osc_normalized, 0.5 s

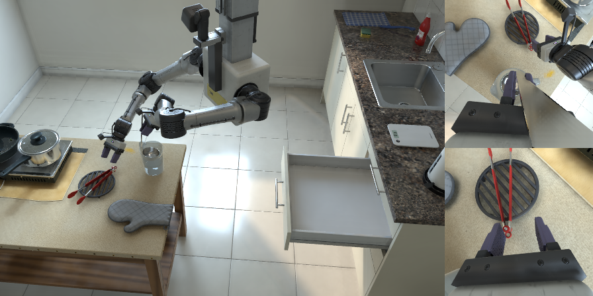R 601 -225 837, 65 28 -71, 40 -92 1, 56. L 431 -110 1020, 64 -7 -76, -11 -99 0, 14. Base. Camera 883 1320 2231, -39 -63 -67, -85 52 0

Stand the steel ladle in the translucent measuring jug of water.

[-0.540, -0.455, 0.010, 0.005, -0.003, 0.067, -0.19, 0.000, 0.000, -0.311, 0.000, 0.000, 0.000, 1.00, 0.000, 0.000, 0.000]
